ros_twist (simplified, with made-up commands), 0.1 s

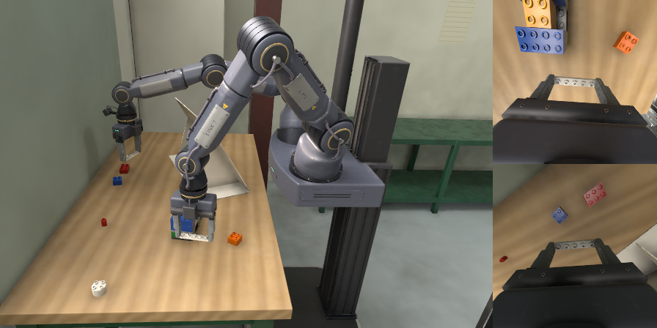R 683 -93 917, 0 0 -100, -38 -92 0, 79. L 419 321 867, 0 0 -100, -98 19 0, 79. Base. Camera 347 1070 1439, -7 -90 -43, -100 6 4

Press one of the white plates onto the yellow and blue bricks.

right_twist: {linear: {x: 0.000, y: 0.000, z: 0.000}, angular: {x: 0.00, y: 0.00, z: 0.00}}
right_gripper: {position: 0.069}
left_twist: {linear: {x: 0.024, y: -0.024, z: 0.062}, angular: {x: 0.00, y: 0.00, z: 0.58}}
left_gripper: {position: 0.069}
cmd_vel: {linear: {x: 0.000, y: 0.000}, angular: {z: 0.00}}
